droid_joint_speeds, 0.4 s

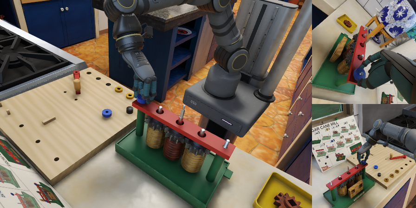R joints 27 30 18 70 29 80 -92, 527 -18 161, 0 0 -100, 25 97 0, 10, tips 4 24 104, 19 56 105, 5 37 62. Torso joints 532. Base. Camera 846 267 471, -63 -48 -61, -67 74 11

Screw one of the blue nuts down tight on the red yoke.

[0.00, 0.00, 0.00, 0.00, 0.00, 0.00, 0.00, 0.78, -0.007, -0.043, 0.006, -0.009, 0.039, 0.008, 0.000, 0.000, 0.000, 0.000, 0.000, 0.000, 0.000]
